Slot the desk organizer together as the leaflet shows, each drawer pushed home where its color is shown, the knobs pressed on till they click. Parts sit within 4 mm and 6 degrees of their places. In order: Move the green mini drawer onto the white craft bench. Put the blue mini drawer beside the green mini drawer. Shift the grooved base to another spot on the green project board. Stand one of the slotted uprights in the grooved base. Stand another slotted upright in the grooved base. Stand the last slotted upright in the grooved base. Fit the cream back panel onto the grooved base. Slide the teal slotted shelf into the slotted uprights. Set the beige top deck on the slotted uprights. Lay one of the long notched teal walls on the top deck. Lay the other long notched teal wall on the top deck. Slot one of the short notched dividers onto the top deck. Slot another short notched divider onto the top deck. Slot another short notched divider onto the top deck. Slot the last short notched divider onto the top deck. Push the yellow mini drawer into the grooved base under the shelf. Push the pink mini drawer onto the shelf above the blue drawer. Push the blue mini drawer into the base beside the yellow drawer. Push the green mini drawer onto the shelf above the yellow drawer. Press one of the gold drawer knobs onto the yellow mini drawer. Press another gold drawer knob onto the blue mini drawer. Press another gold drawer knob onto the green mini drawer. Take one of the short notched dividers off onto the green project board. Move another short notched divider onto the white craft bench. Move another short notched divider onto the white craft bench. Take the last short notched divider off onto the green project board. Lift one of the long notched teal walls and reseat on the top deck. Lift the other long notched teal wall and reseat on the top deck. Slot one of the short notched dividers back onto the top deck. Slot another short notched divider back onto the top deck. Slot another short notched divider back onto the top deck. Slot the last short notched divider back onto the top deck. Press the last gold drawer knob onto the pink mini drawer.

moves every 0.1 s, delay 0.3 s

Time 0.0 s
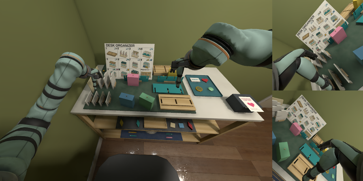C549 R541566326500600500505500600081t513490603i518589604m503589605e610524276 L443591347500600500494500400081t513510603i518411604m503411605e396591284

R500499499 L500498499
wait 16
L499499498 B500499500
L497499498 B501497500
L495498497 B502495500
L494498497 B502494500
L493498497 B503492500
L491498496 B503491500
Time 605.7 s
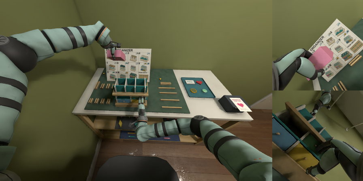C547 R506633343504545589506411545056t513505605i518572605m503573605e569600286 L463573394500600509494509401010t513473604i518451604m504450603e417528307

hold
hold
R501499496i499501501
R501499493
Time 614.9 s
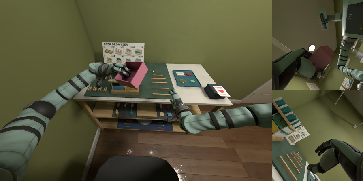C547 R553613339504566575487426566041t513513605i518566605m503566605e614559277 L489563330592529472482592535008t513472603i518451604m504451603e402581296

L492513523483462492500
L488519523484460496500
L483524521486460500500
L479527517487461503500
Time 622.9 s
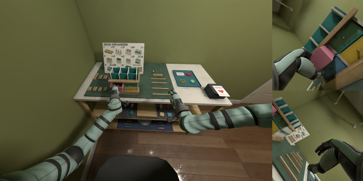C547 R553614339504566575487426566041t513513605i518566605m503566605e614559277 L461629372490567574516574435009t513474604i518452605m504452603e427622263

Lt501503500
Lm500498500
Lt500501500
hold
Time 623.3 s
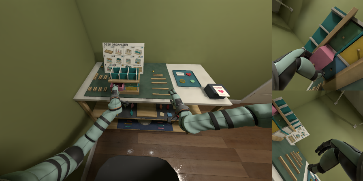C547 R553614339504566575487426566041t513513605i518566605m503566605e614559277 L461629372490567574516574435015t513476604i518448605m504448603e427622263

hold
Lt500499500
L500498498t500506500i500492500m500493501
L500498497t500503501i500494501m500494502
L500497497t500507500i500492500m500492501
L500496497t500510500i500490500m500490501
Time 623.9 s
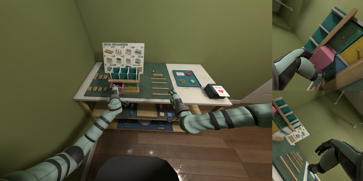C547 R553614339504566575487426566041t513513605i518566605m503566605e614559277 L461629372490567574516574435018t513477604i518447605m504446603e427622263

L500496497t500514500i500487500m500487500
Lt500510500
L500496497m500494500
L500492494t500502500
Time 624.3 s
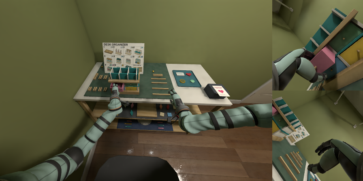C547 R553614339504566575487426566041t513513605i518566605m503566605e614559277 L462628371490567574516574435039t513487604i518435605m504435605e427622263

L501489491
L502487488
L502487487e497501495
L501487487
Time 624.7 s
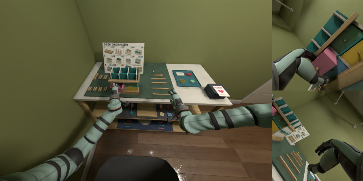C547 R553614339504566575487426566041t513513605i518566605m503566605e614559277 L462626370490567573516574435055t513495604i518427605m504427605e427623262

L497493485503502501500
L492501482507505502500
L490512484509507502500
L489521488510508502500
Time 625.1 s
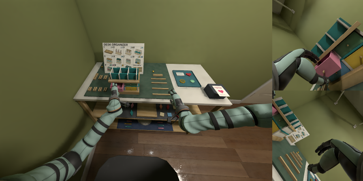C547 R553614339504566575487426566041t513513605i518566605m503566605e614559278 L463621364490567574516574435055t513495604i518427605m504427605e426624259

L490523494510508502500
L492519499509508501500
L494513501508507501500
L496509501507506502500
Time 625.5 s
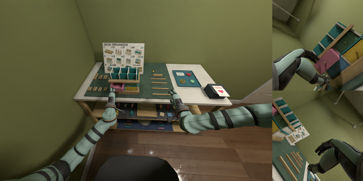C547 R553614339504566575487426566041t513513605i518566605m503566605e614559278 L459627359497556583507583445055t513495604i518427605m504427605e418624251

L498504501504504501500
L498500500502502500500
hold
hold
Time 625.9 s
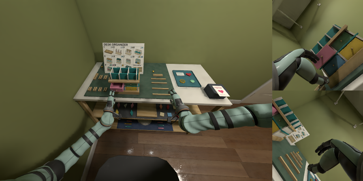C547 R553614339504566575487426566041t513513605i518566605m503566605e614559278 L457633359504546589500589454055t513495604i518427605m504427605e412622251

hold
L500499501
L500499503
L500499504
L500499505
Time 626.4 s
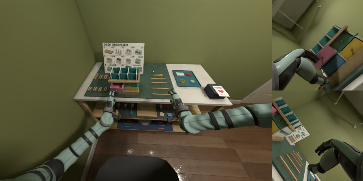C547 R553614339504566575487426566041t513513605i518566605m503566605e614559278 L457633360505545589500589455055t513495604i518427605m504427605e411622251

L500499505
L500499505
L500498505i499499500
L499498505
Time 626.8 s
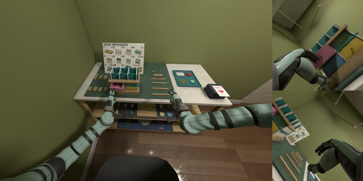C547 R553614339504566575487426566041t513513605i518566605m503566605e614559278 L457633362505545589500589455055t513495604i518427605m504427605e412622253

L499498505
L500498504
L500498504
L500498505
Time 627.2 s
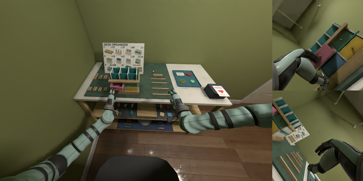C547 R553614339504566575487426566041t513513605i518566605m503566605e614559278 L457633364505545589500589455056t513495604i517427605m504427605e412621255

L500498505
L500499505
L500499505
L500499504
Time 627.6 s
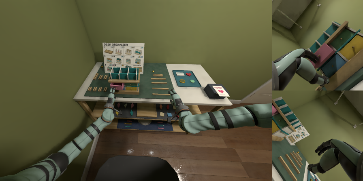C547 R553614339504566575487426566041t513513605i518566605m503566605e614559278 L457633367505545589500589455056t513495604i517426605m504427605e413621258

L500499504
L500498505
L500498505
L500498505
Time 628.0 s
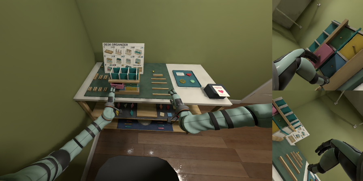C547 R553614339504566575487426566041t513513605i518566605m503566605e614559278 L457633369505545589500589455056t513495604i517426605m504427605e414620260

L500498505
L500498504
L500498504
L500498504
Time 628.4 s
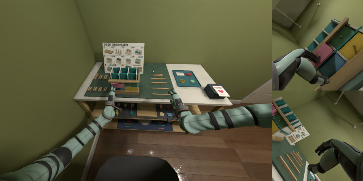C547 R553614339504566575487426566041t513513605i518566605m503566605e614559277 L457633372505545589500589455056t513495604i517426605m504427605e415620262

L500499505
L499499505
L500499504
L500499503
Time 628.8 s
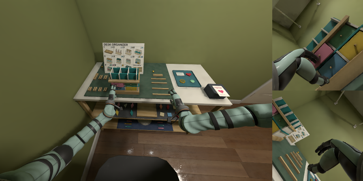C547 R553614339504566575487426566041t513513605i518566605m503566605e614559277 L458633374505545589500589455056t513495604i517426605m504427605e416619264

L500498502
L500498502
L500498502
L500498501
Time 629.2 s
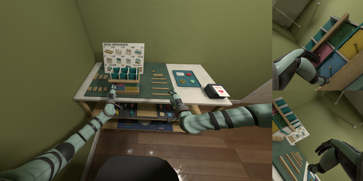C547 R553614339504566575487426566041t513513605i518566605m503566605e614559277 L458633376505545589500589455056t513495604i517426605m504427605e417618266

hold
hold
hold
R499498500
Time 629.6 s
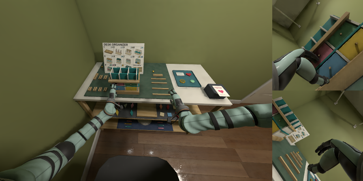C547 R553614339504566575487426566041t513513605i518566605m503566605e614559277 L458633377505545589500589455056t513495604i517426605m504427605e417618267

R496496502501497500500
R491492505502494501500
R487489508502491501500e501496500
R483486511502487501500e501494499
R479484513502484501500e501491500
R477482513501481500500e501489501
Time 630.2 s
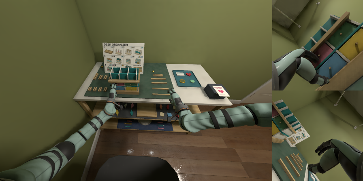C547 R551612341500565576484425565041t513513605i518566605m503566605e614558278 L458633378505545589500589455056t513495604i517426605m504427605e417618267

R476482511499479499500e501488500
R477482509496478498500e501487499 L499499500
R480483507494477496500e501485499
R485486504491478495500e501486499
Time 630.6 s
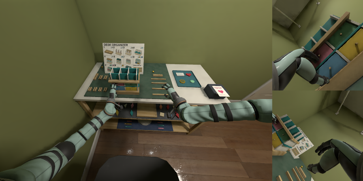C547 R542606347483564575470424558041t513513605i518566605m503566605e614555278 L458633378505545589500589455056t513495604i517426605m504427605e417618267

R491487502489480493500e501485498
R498489500487482490500e501485498
R505489498485484488500
R512489497484488486500
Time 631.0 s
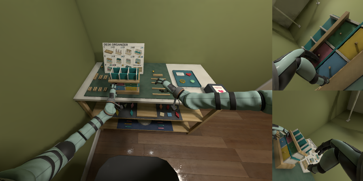C547 R534601350465570563451429551041t513513605i518566605m503566605e615549277 L458633378505545589500589455056t513495604i517426605m504427605e417618267

R518488496484491485500e500485497
R522488495484494485500e501491497
R525489494485497485500e500491498 Li501500500
R525489495487499486500e500491498
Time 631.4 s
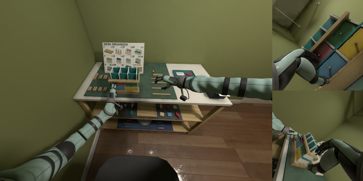C547 R536596349466588534427453549041t513513605i518565605m503566605e615541276 L458633378505545589500589455056t513495604i517426605m504427605e417618267

R524487496489500487500e499492499
R522488495491500488500e499493499
R517489495493501490500e499494500 Le499497503
R512492497496501493500e499496500
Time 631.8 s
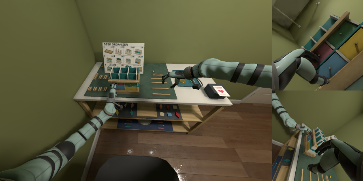C547 R547592346484598512417481552041t513513605i518565605m503566605e616537274 L458633378505545589500589455056t513495604i518426605m504427605e417618267

R507495498498501496500e499498501
hold
hold
hold
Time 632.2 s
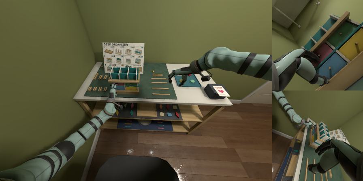C547 R555589345498600501416498555041t513513605i518565605m503566605e616534273 L458633378505545589500589455056t513495604i518427605m504427605e417618267

hold
L499497496
L499497493
L498497489
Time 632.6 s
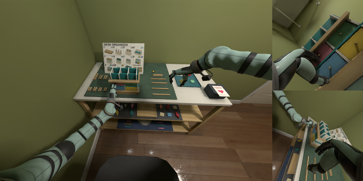C547 R556589345500600500417500555041t513513605i518565605m503566605e616534273 L458634378505545589500589455056t513495604i518427605m504427605e417618267

L497496486
L497493484499500500500
L497490483497500500500t500499500i500501500
L496485484495500500500t500495500i499504500m500502500
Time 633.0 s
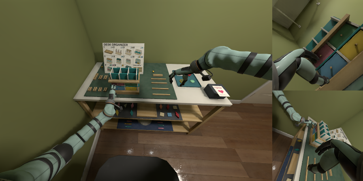C547 R556589345500600500417500555041t513513605i518565605m503566605e616534273 L457633374505545589500589455056t513495604i518427605m504427605e415619265

L495479487493500501500t500498500i500503500
L495474491491501501500t500498500i500502500m500501500e483495499
L495470495489502501500t500493500i500504500m500503500e477487509
L494468497487502501500t500496500m500505500e475482516
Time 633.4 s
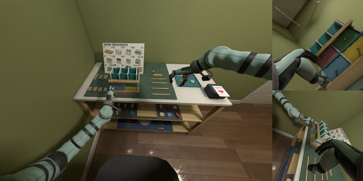C547 R556589345500600500417500555041t513513605i518565605m503566605e616534273 L456628368505551586500586449052t513493604i518429605m504428605e412620258

L494468498486501501500t500497500m500502500e477478520
L494469499486501502500i500502500m500501500
L494469501486502501500t500499500
L494470502486502501500t500494500i500504500m500502500
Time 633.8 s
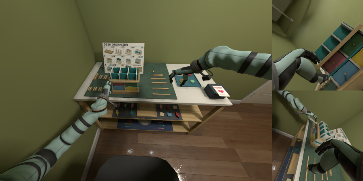C547 R556588345500600500417500555041t513513605i518565605m503566605e616534273 L453616366505565576497576435043t513488605i518433605m504431605e403615260

L493471503486501501500t500499500i500501500m499500500
L493471503486501501500t500495500i500504500m500502500
L493470504486502501500t500502500i500499500m500502500e492470527
L493470504486502501500e494468526
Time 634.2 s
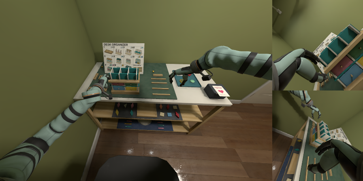C547 R556589345500600500417500555041t513513605i518565605m503566605e616534273 L451603366505579561493561421039t513485605i518435605m504432605e395605270

L492472505486501501500
L491474506486501501500
L491476507486501501500
L491478510486501501500
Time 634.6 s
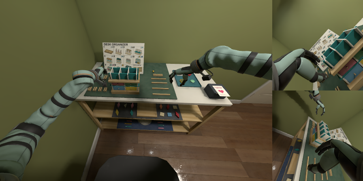C547 R556588344500600500417500555041t513513605i518565605m503566605e616534273 L448593368504589545490545411038t513486605i518436605m504434605e392593281

L491481513486502501500
L489483514487502501500
L489484513488501501500
L490487511490501501500
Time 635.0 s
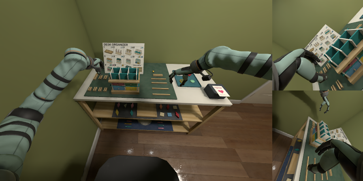C547 R556589344500600500417500555041t513513605i518565605m503566605e616534273 L443583372502597522488523403040t513487605i518435605m504434605e393580290

L492489509492501501500
L495492506494500501500
L498495503497500501500
L499497500
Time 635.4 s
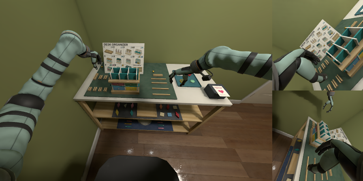C547 R556589344500600500417500555041t513513605i518565605m503566605e616534273 L439577377501600505485505401040t513487605i518435605m504434605e397570297

L500497499500500500500
hold
hold
hold
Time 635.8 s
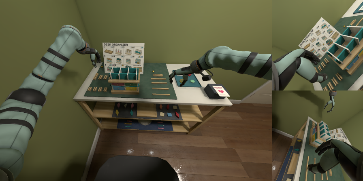C547 R556589344500600500417500555041t513513605i518565605m503566605e616534273 L438576379500600500485500401040t513487605i518435605m504434605e400566300

B505501498
B514503494
B525505490
B534507486
R499501505499500500500 L498503505 B542508482
